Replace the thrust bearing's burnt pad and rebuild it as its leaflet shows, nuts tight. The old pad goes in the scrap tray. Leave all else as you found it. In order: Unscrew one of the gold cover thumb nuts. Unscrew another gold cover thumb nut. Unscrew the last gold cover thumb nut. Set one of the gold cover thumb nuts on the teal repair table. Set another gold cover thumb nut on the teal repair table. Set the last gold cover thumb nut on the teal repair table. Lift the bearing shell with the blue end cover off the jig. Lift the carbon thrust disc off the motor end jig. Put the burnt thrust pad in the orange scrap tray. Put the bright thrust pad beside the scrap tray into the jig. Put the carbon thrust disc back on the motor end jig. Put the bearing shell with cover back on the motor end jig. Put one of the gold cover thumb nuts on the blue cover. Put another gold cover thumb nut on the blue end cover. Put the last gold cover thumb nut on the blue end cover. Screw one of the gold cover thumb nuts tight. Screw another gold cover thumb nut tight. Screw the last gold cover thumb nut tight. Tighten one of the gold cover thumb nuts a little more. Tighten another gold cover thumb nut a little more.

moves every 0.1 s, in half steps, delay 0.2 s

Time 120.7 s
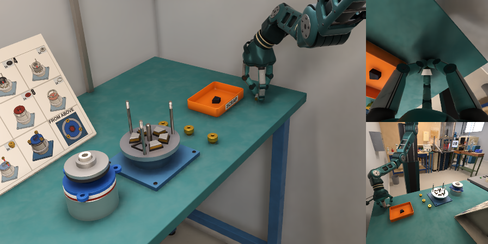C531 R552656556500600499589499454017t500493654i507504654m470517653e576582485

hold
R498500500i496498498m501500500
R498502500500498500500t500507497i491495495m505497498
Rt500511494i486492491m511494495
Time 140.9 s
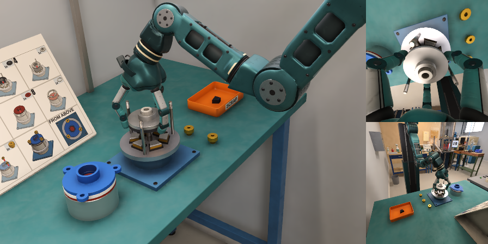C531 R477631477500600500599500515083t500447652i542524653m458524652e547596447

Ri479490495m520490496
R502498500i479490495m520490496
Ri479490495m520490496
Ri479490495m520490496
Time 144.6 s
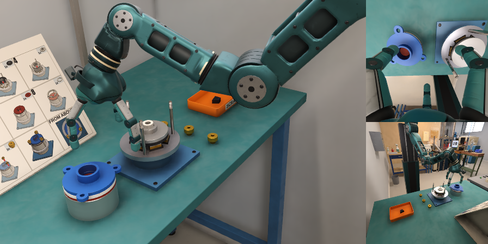C531 R454626446500600500590500543130t500427653i563537653m436537653e532589438

R463516460500492502500
R481508480
hold
hold
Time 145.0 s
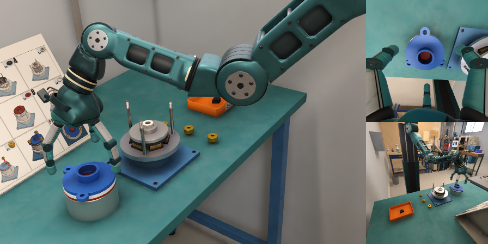C531 R448629439500600500588500548130t500427653i563537653m436537653e526585435

hold
hold
hold
R500524500
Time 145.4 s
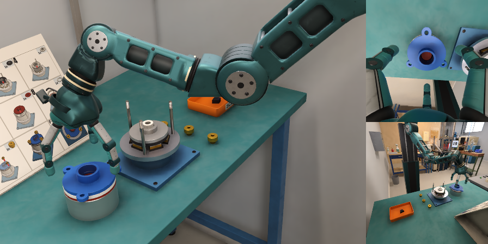C531 R448629439499600500588500548130t500427653i563537653m436537653e527585435

R500548500
R500566500
R496568500
R496568500
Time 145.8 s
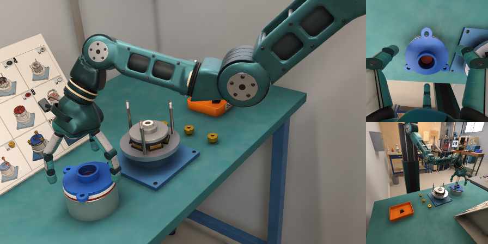C531 R448640439500600500588500547130t500427653i563537653m436537653e528586435

R498560502
R500542502
R500522502
R500508502
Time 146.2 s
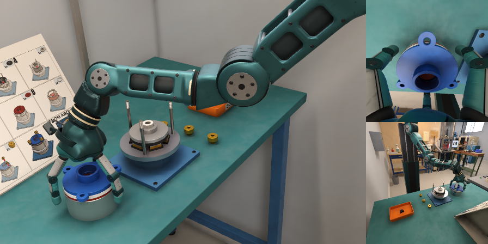C531 R447650439500600500588500548130t500427653i563537653m436537653e527586435

hold
hold
hold
Rt500506500i496498500m504498500
Rt500512500i491495500m509495500
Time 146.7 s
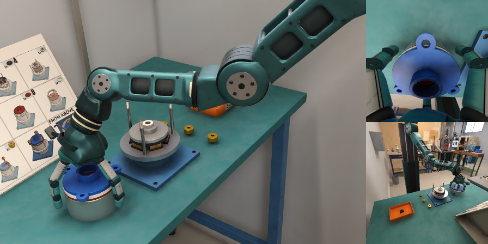C531 R447651440499600500588500548130t500427653i563537653m436537653e527586435

Rt500511500i490494500m510494500
Rt500507500i490494500m510494500
Rt500495500i491495500m510494500
Rt500497500i497498500m504498500
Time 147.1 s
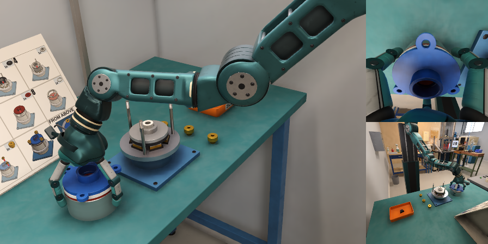C531 R447651439499600500588500548107t500437653i552530653m447531653e527586435

Rt500506501i488493500m513493500
Rt500517500i478488498m522487498
Rt500517500i477487498m524486498
hold
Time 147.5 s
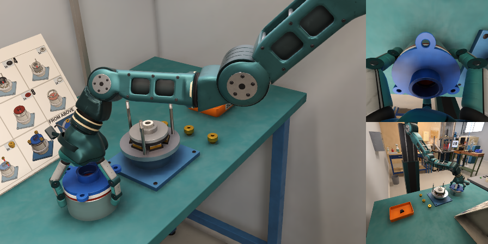C531 R447651440500600500588500548103t500437653i550529653m449530653e527586435

hold
R500500500500498500500
R500498500
R502494500500500500500
R502484500
R502470500
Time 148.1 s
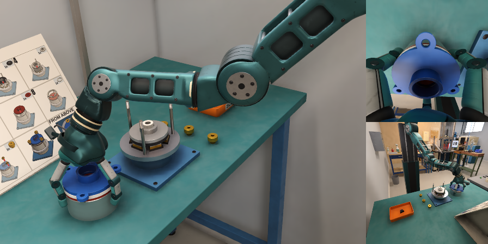C531 R448651440500600500588500548103t500437653i550529653m449529653e527586435

R500444500
R500420502498502502500
R502400504
R504394503500504500500
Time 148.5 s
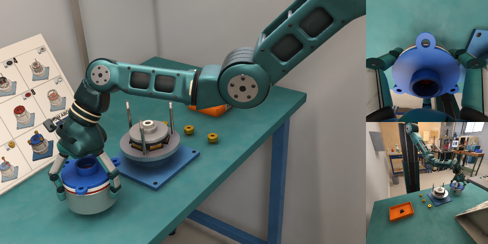C531 R448642440500600500588500548103t500437653i550529653m449529653e528587435

R507394505
R507400509500504500500
R513402521500504500500
R524408531
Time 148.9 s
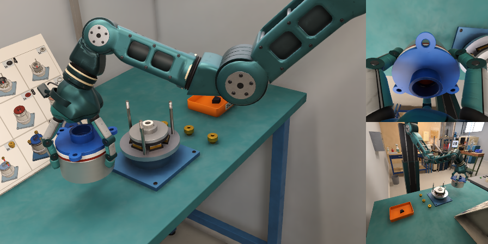C531 R449622441499600500589501546103t500437653i550529653m449529653e526585436

R536422546500504500500
R548446561500504498500
R557468571500504498500
R562486575
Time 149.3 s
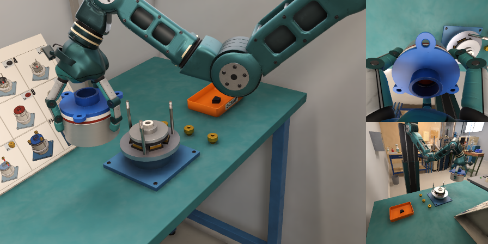C531 R455607449499600500590501543103t500437653i550529653m449529653e526583441

R561498573500504500500
R559502571
R555502566
R550502560500502498500
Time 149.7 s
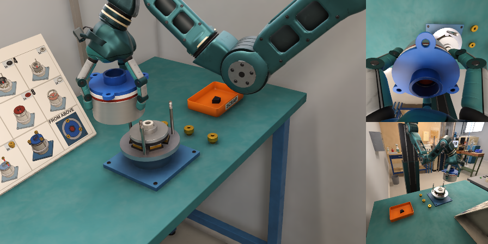C531 R468607465499600500591501541103t500437653i550529653m449529653e533587448

R538500546
R526500531
R514498518
R509496511
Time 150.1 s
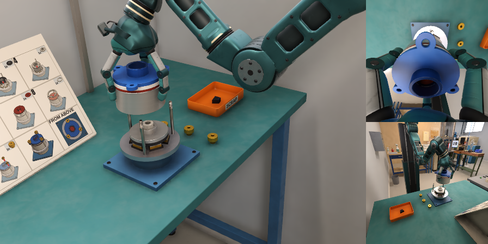C531 R476608475500600500592500540103t500437653i550529653m449529653e538588453

R505494505
hold
hold
R502492500
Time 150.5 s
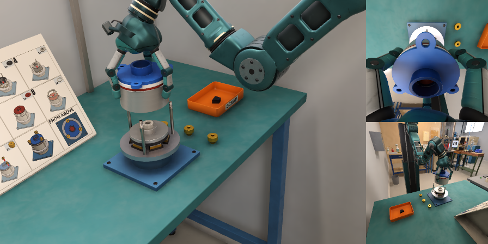C531 R477609477500600500592500540103t500437653i550529653m449529653e538588454

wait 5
R504494500
hold
hold
R502492498
hold
R502494500i477488497m523488497
R502504500500500502500i477488497m523488497
R502514500i477488497m523488497
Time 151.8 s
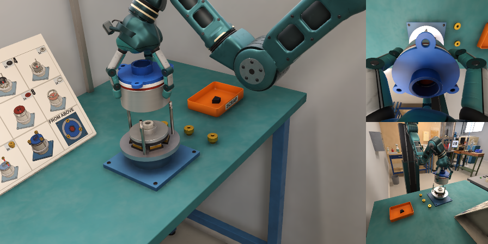C531 R477609476500600500592500540103t500437653i550529653m449529653e538589454

R502516500i477488497m523488497
R500514500i477488497m523488497
R500512500i477488497m523488497
R500512498i477488497m523488497
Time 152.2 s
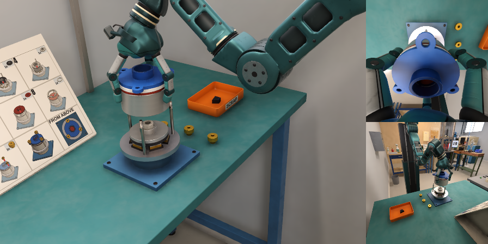C531 R477612477500600500592500540103t500437653i550529653m449529653e540590453

R502506500i477488497m523488497
Ri477488497m523488497
Ri477488497m523488497
Ri477488497m523488497
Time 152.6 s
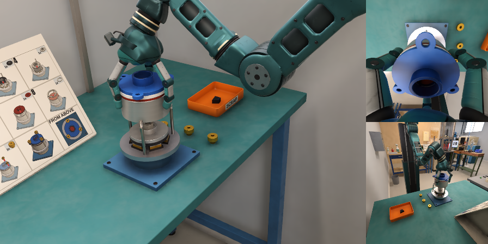C531 R477615477500600500592500540103t500437653i550529653m449529653e541591452

Ri477488497m523488497
Ri477488497m523488497
Ri477488497m523488497
Ri477488497m523488497
R502498498i477488497m523488497
R500520498i477488497m523488497
R500544498500498500500i477488497m523488497
R502552500i477488497m523488497
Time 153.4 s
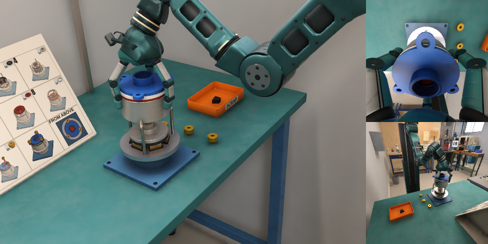C531 R477616477499600500592501540103t500437653i550529653m449529653e541592452

R502548500i477488497m523488497
R500532500i477488497m523488497
R500518498i477488497m523488497
R500510498i477488497m523489497
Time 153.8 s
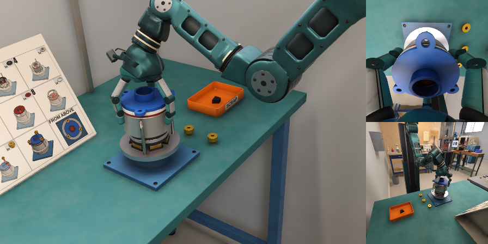C531 R477628477500600500591500541103t500437653i550529653m449529653e544594450

R502512500i477488497m523489497
R502512500i477488497m523489497
R502512500i477488497m523489497
R502510500i477488497m523489497
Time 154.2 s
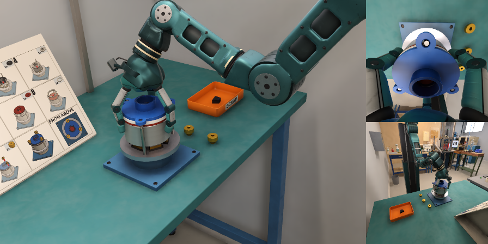C531 R477632477500600500591500541103t500437653i550529653m449529653e545595449

R504508500i477488497m523489497
R504504500i477488497m523489497
R502500500i477489497m523489497
Ri477489497m523489497
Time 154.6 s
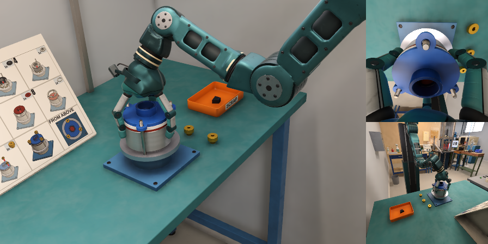C531 R477635477500600500591500541103t500437653i550529653m449529653e546595449

Ri477489497m523489497
Ri477489497m523489497
Ri477489497m523489497
Ri477489497m523489497
Ri477489497m523489497
Ri477489497m523489497
Ri477489497m523489497
R502500500t500512501i483491499m518492499
Rt500504500i494497500m506497500
Rt500499500i501500500m499500500
Rt500499500i501501500m499501500
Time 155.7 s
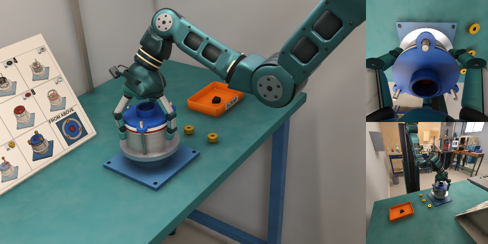C531 R477635477499600500591500541104t500436653i550529653m449529653e546595449

Rt500499500i501501500m499501500
Rt500498500i502501500m498501500
Rt500495500i506503500m495503500
Rt500493500i509505500m492505500
Rt500496500
hold
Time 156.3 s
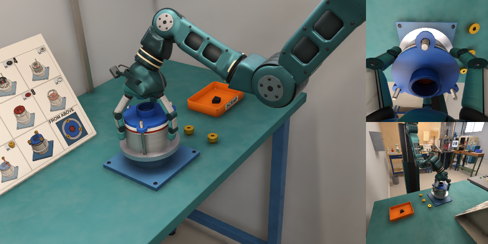C531 R477635477499600500591501541121t500429653i558534653m441534653e546595449

Rt500501499i502501499
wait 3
R500498498500498500500
R500490498500500500500
R500476498
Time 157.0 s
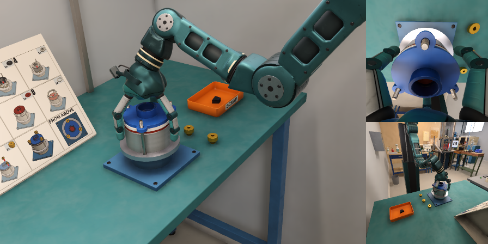C531 R477635476499600500591501542125t500429652i561535652m439535653e546595449

R500450498
R500426498
R498420500
R498430500
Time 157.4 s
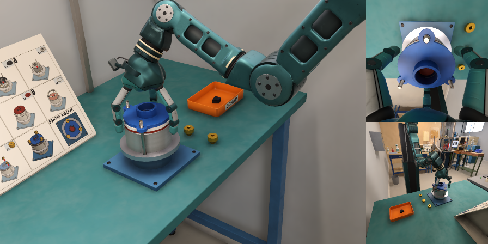C531 R477626476499600500591501541125t500429652i561535652m439535653e544594450

R500458500
R500484500
hold
hold
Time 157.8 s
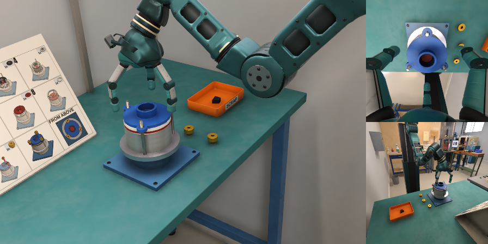C531 R477616476499600500591501541125t500429652i561535652m439535653e541591452

hold
hold
R498500500
hold
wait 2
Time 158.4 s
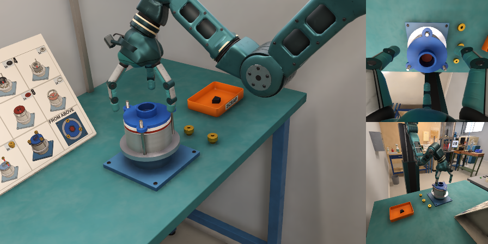C531 R477616476499600500591501541125t500429652i561535652m439535653e541591452

R515494522500504500500t500507500i495497500m504498499
R530490545500508500500t500512500i490494500m509495499
R542496561500510500500t500512500i489494500m510495499
R550508564500510500500i489494500m511494500
R555516566500512500500t500504500i489494500m511493500
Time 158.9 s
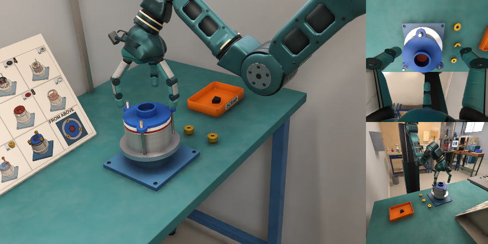C531 R482615484499600500593501537106t500440652i553531652m447531652e543591456

R550522562500514500500t500503500i489494500m511494500
R543532557500514498500t500505500i489494500m511494500
R538542550500514498500t500508500i490494500m511494500
R531554542502512500500t500509500i490494500m510494500
